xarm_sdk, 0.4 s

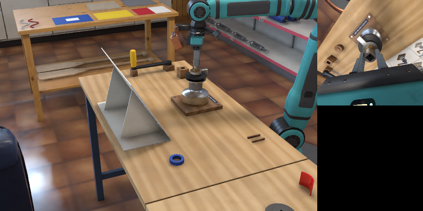R 506 -40 1030, 0 0 -100, 29 96 0, 30. Camera 884 1492 1648, -12 -88 -47, -99 15 -2
arm.set_servo_cartesian([505.5, -40.4, 1030.5, 179.9, 0.0, 163.0])
arm.set_gripper_position(234)

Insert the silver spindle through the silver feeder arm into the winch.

arm.set_servo_cartesian([505.0, -40.4, 1014.1, 180.0, 0.2, 163.0])
arm.set_gripper_position(1)
